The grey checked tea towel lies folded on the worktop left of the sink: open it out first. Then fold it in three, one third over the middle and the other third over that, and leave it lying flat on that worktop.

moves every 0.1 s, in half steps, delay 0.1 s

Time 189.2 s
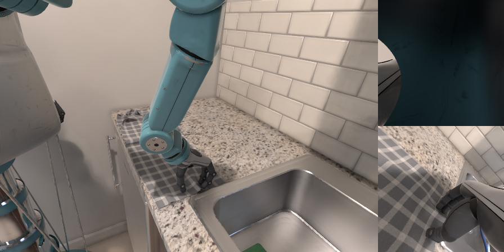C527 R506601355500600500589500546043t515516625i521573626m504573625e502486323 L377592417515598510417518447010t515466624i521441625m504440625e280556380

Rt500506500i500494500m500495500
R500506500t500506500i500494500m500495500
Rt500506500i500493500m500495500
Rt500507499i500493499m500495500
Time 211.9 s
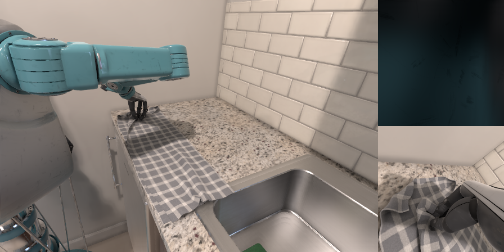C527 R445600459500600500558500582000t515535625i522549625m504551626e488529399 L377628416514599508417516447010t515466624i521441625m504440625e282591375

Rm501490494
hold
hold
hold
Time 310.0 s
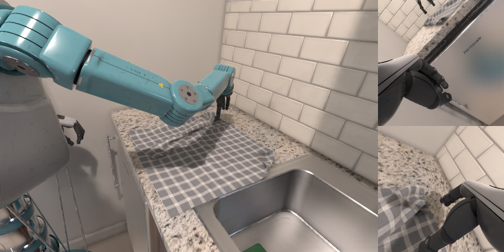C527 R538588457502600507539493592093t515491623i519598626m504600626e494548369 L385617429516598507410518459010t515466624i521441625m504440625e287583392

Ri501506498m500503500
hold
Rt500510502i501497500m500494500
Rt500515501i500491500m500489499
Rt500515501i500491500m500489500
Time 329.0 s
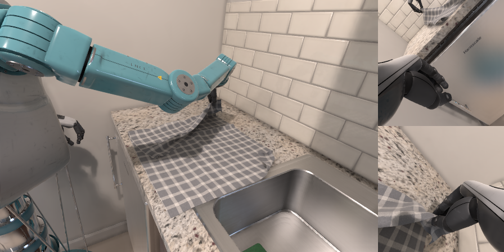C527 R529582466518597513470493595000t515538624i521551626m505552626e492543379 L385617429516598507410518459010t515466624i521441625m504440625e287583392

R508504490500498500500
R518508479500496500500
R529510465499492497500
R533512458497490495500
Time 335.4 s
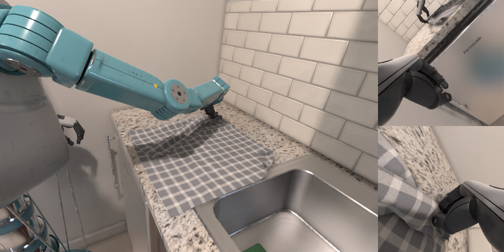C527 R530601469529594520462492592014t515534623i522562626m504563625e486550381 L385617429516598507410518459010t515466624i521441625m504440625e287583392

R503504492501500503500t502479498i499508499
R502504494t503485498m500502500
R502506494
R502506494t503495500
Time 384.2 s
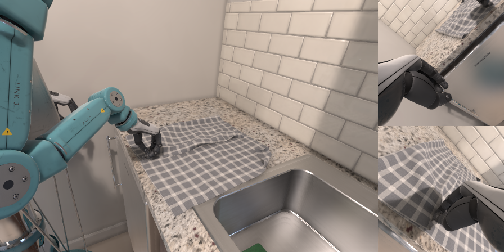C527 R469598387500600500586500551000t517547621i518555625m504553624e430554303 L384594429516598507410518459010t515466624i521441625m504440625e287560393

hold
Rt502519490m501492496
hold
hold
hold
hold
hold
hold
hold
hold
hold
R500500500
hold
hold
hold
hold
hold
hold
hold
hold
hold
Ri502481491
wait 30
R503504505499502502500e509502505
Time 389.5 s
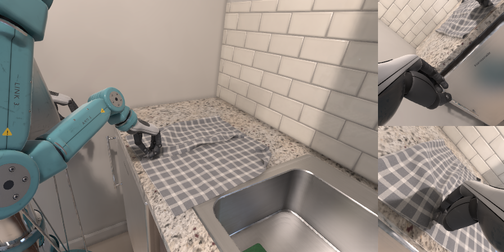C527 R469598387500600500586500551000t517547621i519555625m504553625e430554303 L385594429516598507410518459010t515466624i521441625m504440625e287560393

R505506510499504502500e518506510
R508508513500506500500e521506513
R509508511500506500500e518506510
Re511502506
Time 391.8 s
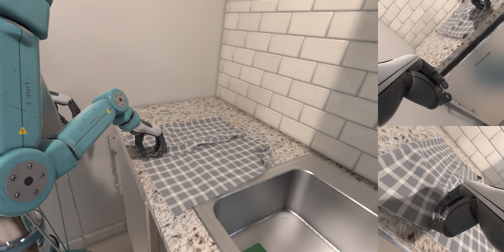C527 R470600389499600500588501548022t515528624i521565625m504565625e434555305 L385594429516598507410518459010t515466624i521441625m504440625e287559393

Ri500505500m500504500
Rt500501500i500502500
hold
hold
Ri500499500
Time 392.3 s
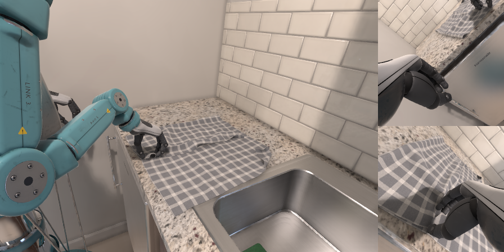C527 R470600389499600500588501548033t515523625i521570625m504571625e434555305 L385594429516598507410518459010t515466624i521441625m504440625e287559393

R500502500
hold
R500502500
R500502500
R500504500
Rm500500501
R500502500
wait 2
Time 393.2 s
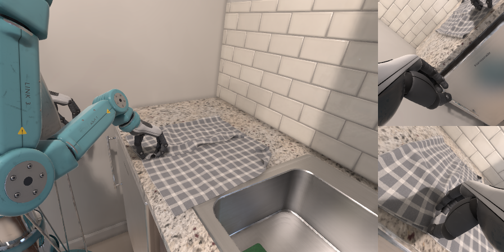C527 R470601389500600500588500548032t515523625i522570625m504570625e434555305 L384594429516598507410518459010t515466624i521441625m504440625e287559393

Ri501500500
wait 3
R500488500m501501500
R499476502500498500500
R500466506501492498500i499500500
R502464513499486497500
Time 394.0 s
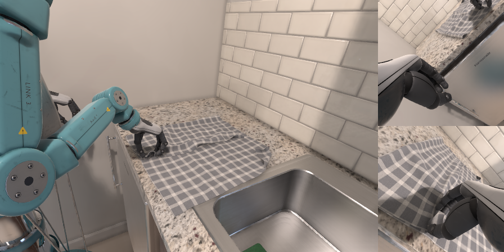C527 R470599389499600500588501548033t515523625i522570625m504571625e434555305 L385594429516598507410518459010t515466624i521441625m504440625e287559393

R504464525498480499500m499499500
R506468534500474500500
R506468540500468500500
R506468540500468500500
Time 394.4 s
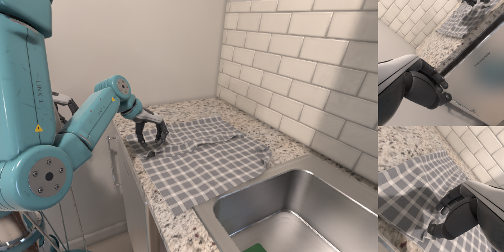C527 R471591394500600500580500560033t515523625i521570625m504570625e442556308 L385594429516598507410518459010t515466624i521441625m504440625e287559393

R506470538500470500500
R506476534499474502500
R504482525499482502500
R503488516502488501500
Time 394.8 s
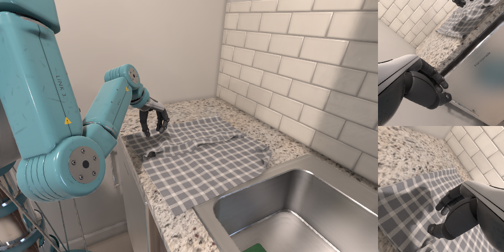C527 R472585401501600499567500575032t515523625i521570625m504570625e453555313 L385594429516598507410518459010t515466624i521441625m504440625e287559393

R501494509
hold
hold
hold
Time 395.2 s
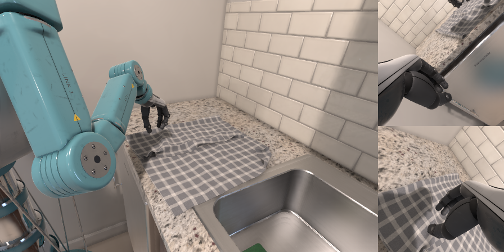C527 R472583404500600500561500579032t515523625i521570625m504570625e455555315 L385594429516598507410518459010t515466624i521441625m504440625e287559393

R496502501500494500500
R492506504500488500500
R487510508500480500500
R481514513500474500500
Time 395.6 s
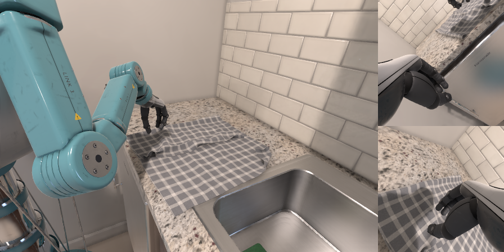C527 R471584405500600500556500583032t515523625i521570625m504570625e456554314 L385594429516598507410518459010t515466624i521441625m504440625e287559393

R478516516500468500500
R475518517500464500500
R475518517500462500500
R475518517499462502500
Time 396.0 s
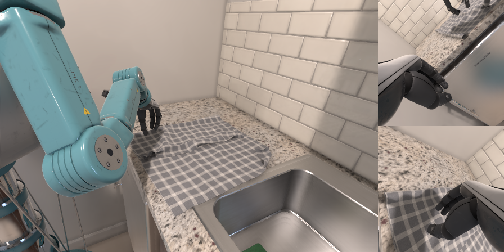C527 R466588408501600500535500594032t515523625i521570625m504570625e461552314 L385594429516598507410518459010t515466624i521441625m504440625e287559393

R475518517499462502500
R475518517499464502500
R475518517500462500500
R475516517502462501500
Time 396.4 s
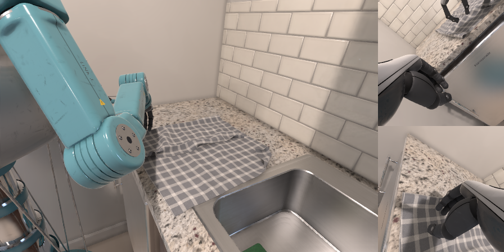C527 R461591412500600499508501600032t515523625i521570625m504570625e468549316 L385594429516598507410518459010t515466624i521441625m504440625e287559393

R478516516502466501500
R481514513499470502500
R486512510499478502500
R489508507500484500500
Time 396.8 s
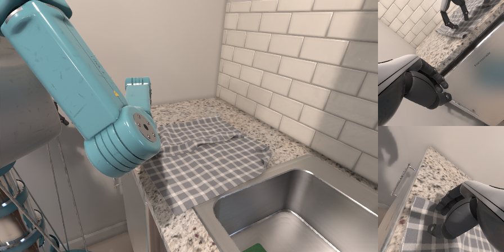C527 R456595415500600499483501599032t515523625i521570625m504570625e474547320 L385594429516598507410518459010t515466624i521441625m504440625e287559393

hold
hold
hold
R499506502
R501516503501500503500
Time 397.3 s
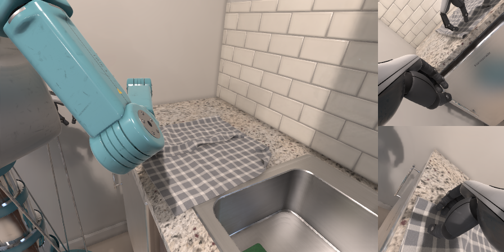C527 R455595415501600499478501598032t515523625i521570625m504570625e475546322 L385594429516598507410518459010t515466624i521441625m504440625e287559393

R501522503
R500526500
R500518500
hold
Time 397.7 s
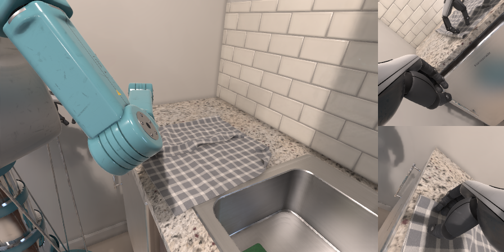C527 R456600416499600500478500598032t515523625i521570625m504570625e474547322 L385594429516598507410518459010t515466624i521441625m504440625e287559393

R500502500
R500504500
hold
hold
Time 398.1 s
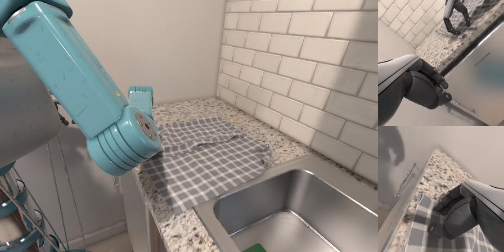C527 R456601416499600500478500598032t515523625i521570625m504570625e474547322 L385594429516598507410518459010t515466624i521441625m504440625e287559393

R501504498
Ri501501501
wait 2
Ri500501500
hold
Rm501501500
hold
R500504500i500501500
hold
Rt501500500
hold
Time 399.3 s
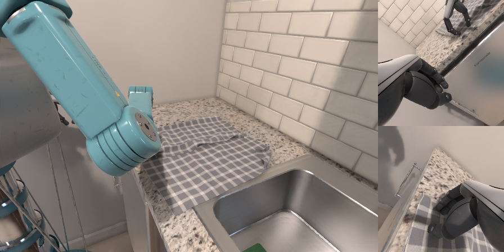C527 R456601416499600500478500598032t515523624i521570625m504570625e474547322 L384594429516598507410518459010t515466624i521441625m504440625e287559393

Ri500501500m499500500
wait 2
R499504502t501500499
R496504505
R494504511
R490504516
R490502518t500502500i500499500m500499500
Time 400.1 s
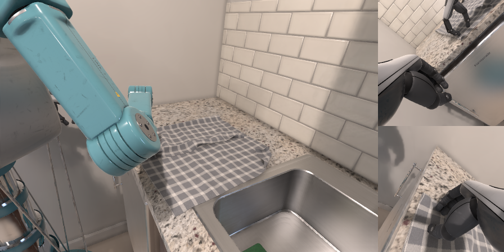C527 R455601417499600500478500598032t516523624i521570625m504570625e473548323 L385594429516598507410518459010t515466624i521441625m504440625e287559393

R488504517t500506500i500496500m500498500
R491504514t500507499i500496499
Ri500497499m500499500
Rt500503500i500499500m500499500
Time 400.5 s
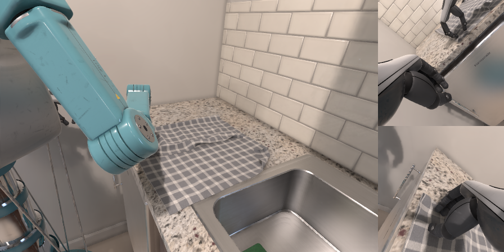C527 R453601420499600500479500598026t515526624i521566625m504567625e472550326 L385594429516598507410518459010t515466624i521441625m504440625e287559393

Rt500500501i500500501
Rt500498501i500501501
hold
Rt500499500
hold
R500496500t500499500
R500486500m500500501
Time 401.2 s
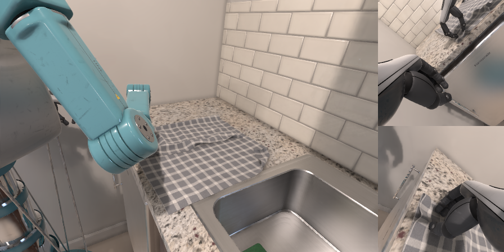C527 R453601421499600500479500598023t516528624i521565625m504566624e472550327 L384594429516598507410518459010t515466624i521441625m504440625e287559393

R501476496501500498500t500497501i500503501m500502501
R508470484501498498500t500496500i500505500m500504500
R520470467t500496500i500504500
R533474446500496500500t500498500m500502500
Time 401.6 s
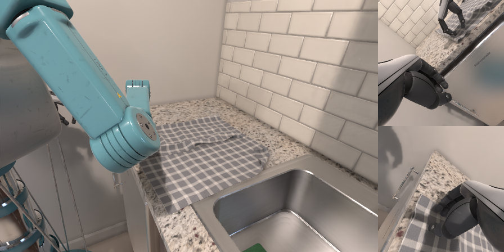C527 R453597419500600500478500598028t515525624i521568626m504568625e473548325 L384594429516598507410518459010t515466624i521441625m504440625e287559393

R543480430500496500500
R544482426500496500500
R536484436500494500500
R525488456
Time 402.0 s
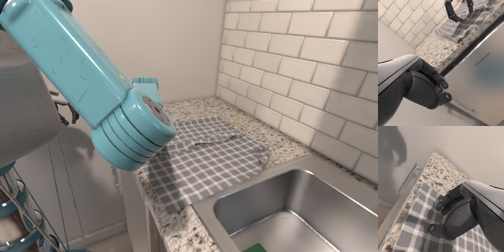C527 R462592406500600501476500597032t515523624i521570625m504570625e481535312 L385594429516598507410518459010t515466624i521441625m504440625e287559393

R517494474
R508498488
hold
hold
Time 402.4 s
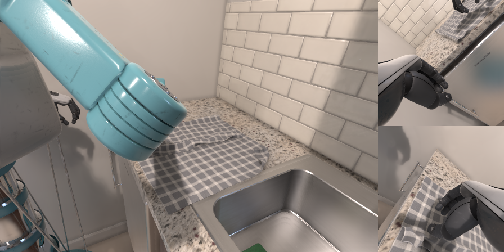C527 R465590399500600501474500596032t515523624i521570625m504570625e484527307 L385594429516598507410518459010t515466624i521441625m504440625e287559393

R492510504
R484522509497498501500
R479534512
R478538509498500499500
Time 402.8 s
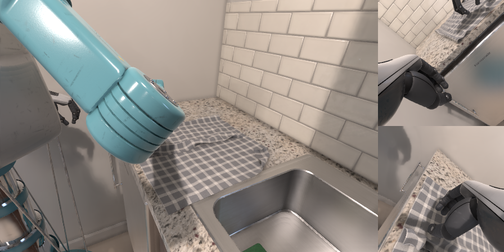C527 R464592400500600500473500596032t515523624i521570625m504570625e483529308 L385594429516598507410518459010t515466624i521441625m504440625e287559393

R487528494
R501514479
R510508472e498484476
R511506472
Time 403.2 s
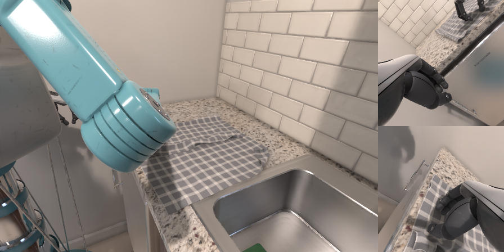C527 R461598399500600499473501596032t515523624i521570625m504570625e481533308 L384594429516598507410518459010t515466624i521441625m504440625e287559393

R511506472 L500500500
R511506474
R511504474
R510504476
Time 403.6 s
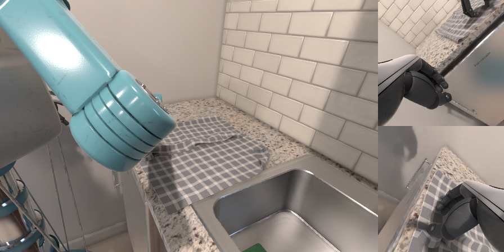C527 R464599393500600499473501596032t515523624i521570625m504570625e481528303 L385594429516598507410518459010t515466624i521441625m504440625e287559393

R510502476
R510500476
R511492479
R515478486
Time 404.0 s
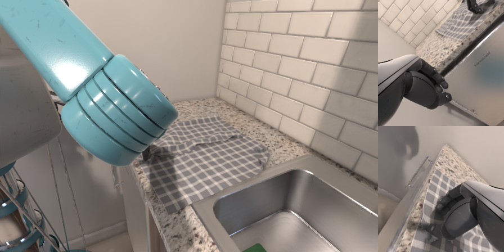C527 R466600388500600499473501596032t515524624i521570625m504570625e481524300 L385594429516598507410518459010t515466624i521441625m504440625e287559393

R519464500
R521456511
R518458515
R515468511
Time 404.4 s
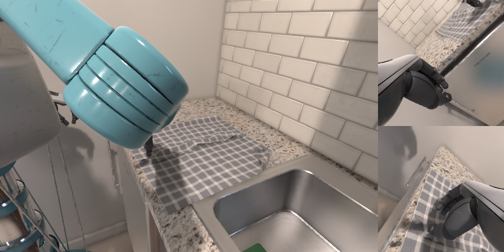C527 R470593387500600499473501596032t515524624i521570625m504570625e485517299 L385594429516598507410518459010t515466624i521441625m504440625e287559393

R508484507
R503494503
hold
hold
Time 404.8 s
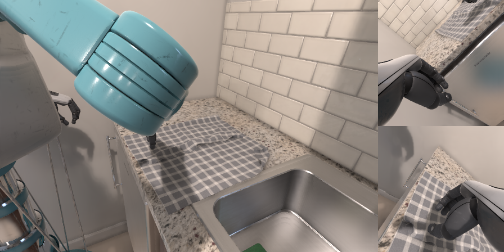C527 R472589389500600499473501596032t515524624i521570625m504570625e486515300 L385594429516598507410518459010t515466624i521441625m504440625e287559393

R513496500500502500500e492508493
R529492501500504500500e485516489
R550484502500506500500e480522489
R566480503500508500500e489512494
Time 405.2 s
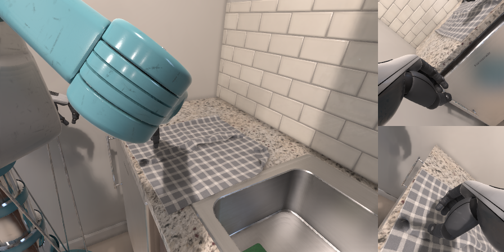C527 R475588389500600499474501597032t515524624i521570625m504570625e485516299 L385594429516598507410518459010t515466624i521441625m504440625e287559393

R583474505502512501500e494512500
R594472504500514500500e496516505
R598472503500514500500e505506510
R598472503501514498500
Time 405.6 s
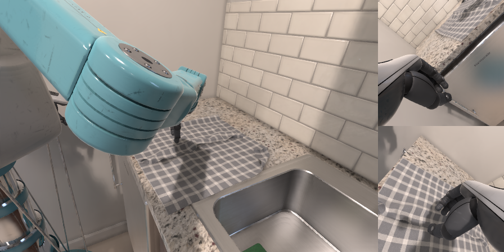C527 R494582390499600500483500599032t515524624i521570625m504570625e483520299 L385594429516598507410518459010t515466624i521441625m504440625e287560393

R600474504501514498500
R600476504500514500500
R602478505500514500500
R602482505501514498500
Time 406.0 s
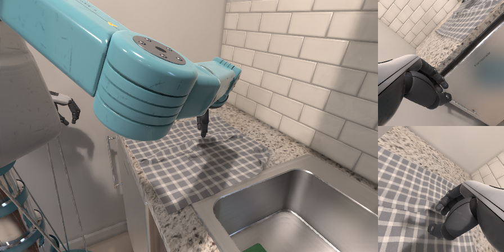C527 R515576391499600500493500600032t515524624i521570625m504570625e487518303 L385594429516598507410518459010t515466624i521441625m504440625e287559393

R602484505501516498500
R600486504499516497500e534472543
R602486505499516497500
R599486506500516500500
